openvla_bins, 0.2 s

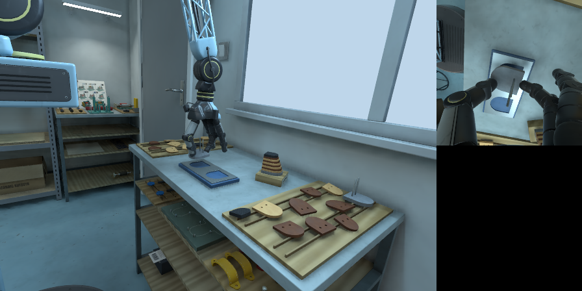R -64 13 836, -10 96 25, 68 -11 72, 45, tips 0 -37 175, 30 95 176, 0 31 177, -30 99 175. Base. Camera 307, 7 -96 -25

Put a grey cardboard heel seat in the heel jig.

128 140 129 128 128 128 51 128 128 128 128 128 128 128 128 128 128 128 128 128 128 128
